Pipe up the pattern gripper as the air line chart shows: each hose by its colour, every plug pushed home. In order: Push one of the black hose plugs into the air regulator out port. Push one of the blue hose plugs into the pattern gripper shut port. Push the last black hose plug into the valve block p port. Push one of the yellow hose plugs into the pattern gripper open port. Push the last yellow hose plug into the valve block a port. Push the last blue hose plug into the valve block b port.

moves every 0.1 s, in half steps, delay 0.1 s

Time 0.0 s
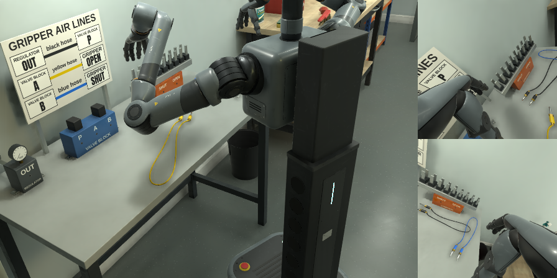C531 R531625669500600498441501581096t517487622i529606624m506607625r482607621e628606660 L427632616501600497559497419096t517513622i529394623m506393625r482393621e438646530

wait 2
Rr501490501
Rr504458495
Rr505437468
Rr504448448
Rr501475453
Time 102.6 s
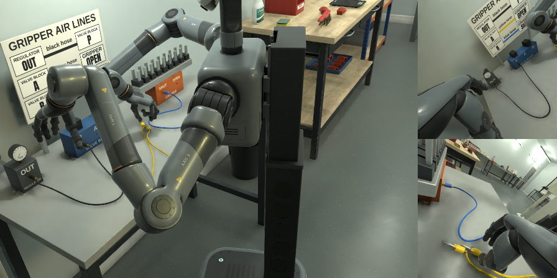C531 R423690606495599509595502531026t516526623i525568624m506567624r487540567e459607644 L396632481501600497582497443096t517513622i529394623m506393625r482393621e463646423

hold
hold
R501512503500492500500
R502524504500484500500
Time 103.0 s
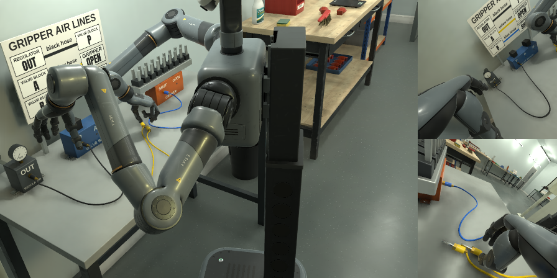C531 R423690606495599510595502532026t516526623i525568624m506567624r487540567e459607644 L396632480501600497582497443096t517513622i529394623m506393625r482393621e463646423

R505530503501482498500
R504530505500482500500
R502532504
R502530501500496500500
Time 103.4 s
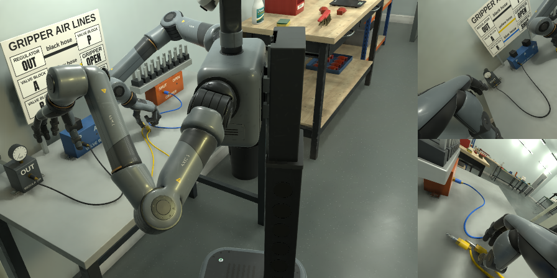C531 R424697607494599509590501544026t516526623i525568624m506567624r487540567e458609644 L395632480501600497582497443096t517513622i529394623m506393625r482393621e463646423

R502524501
R500516500
R500508500
Rt500500501
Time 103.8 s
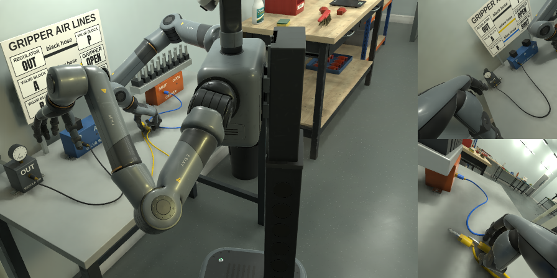C531 R424701607494599509590501544025t517526623i525568624m506567624r487540567e457612643 L396632480501600497582497443096t517513622i529394623m506393625r482393621e463646423

Rm500501501
hold
Rt500499501
R502502501
R502498501
R503498502
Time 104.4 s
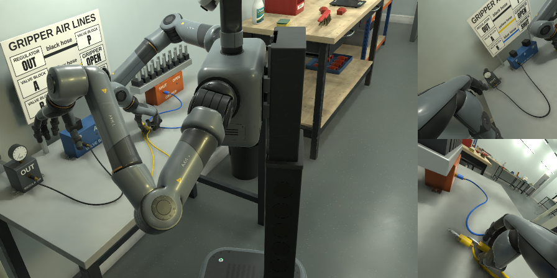C531 R424701607494599509590502544026t517526624i525568624m506568625r487540567e457612643 L396632480501600497582497443096t517513622i529394623m506393625r482393621e463646423

R507496504t500499500
R510496507
R511498505t500500499e503488502
R511502505e502492501
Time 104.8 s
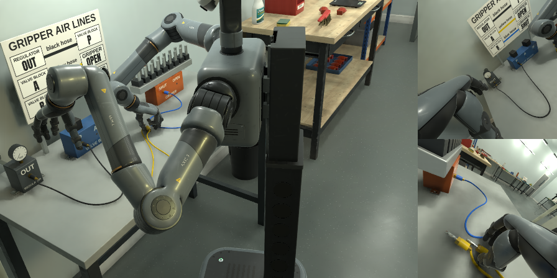C531 R426700608494599509590501544027t517525624i525568624m506568625r487540567e458611644 L395632480502600497582497443096t517513622i529394623m506393625r482393621e463646423

R511502505
R509506504
R503506502
R502508501
